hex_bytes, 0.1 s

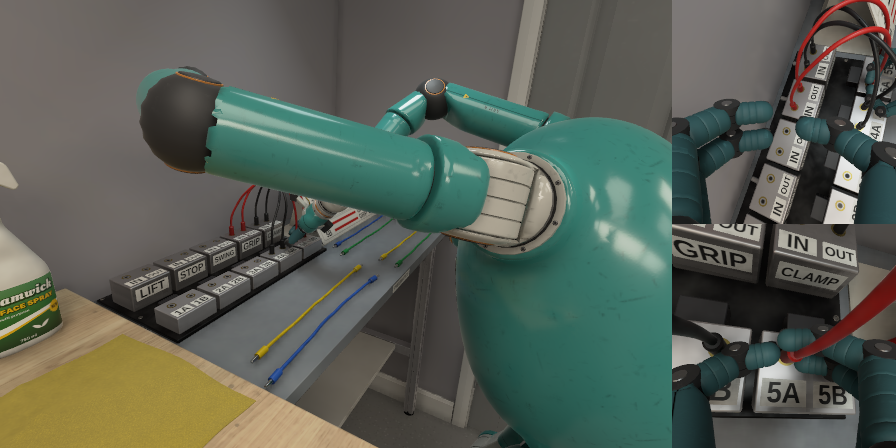R -104 363 917, -55 70 47, 40 -28 88, 4, tips 0 -12 128, 12 4 126, -12 15 131. L -249 166 827, -3 70 71, 94 26 -22, 16, tips 0 17 130, 12 -16 131, -12 -16 130. Base. Camera 1262, 1 33 94, 100 -3 0

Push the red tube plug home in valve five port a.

81E80A7DF800800800D678008008008008298008008008007FA8617D87EF7A9811DEC800800800800800800800800800800800800
